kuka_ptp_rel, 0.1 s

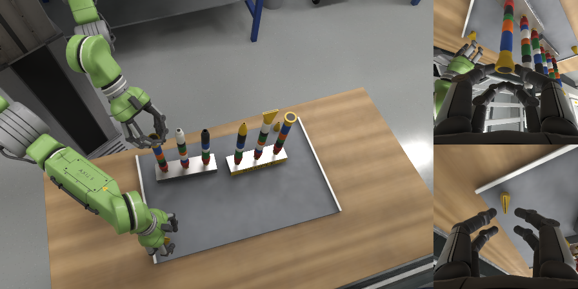R joints -12 47 20 21 158 92 34, 706 -39 88, 16 13 -98, -64 77 0, 30, tips 19 -23 147, 18 23 147, -18 23 147, -18 -23 146. L joints -22 -25 72 87 22 -119 -26, 540 95 276, 64 7 -76, -16 99 -4, 26, tips 18 19 145, 18 -23 145, -18 -4 146, -18 5 146. Torso joints 759. Base. Camera 912 -56 992, -32 31 -89, 69 73 1

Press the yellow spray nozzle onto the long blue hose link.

R: PTP_REL {A1 0.00, A2 0.07, A3 -0.08, A4 -0.03, A5 0.02, A6 -0.03, A7 0.01}
L: GRIP(11.0)
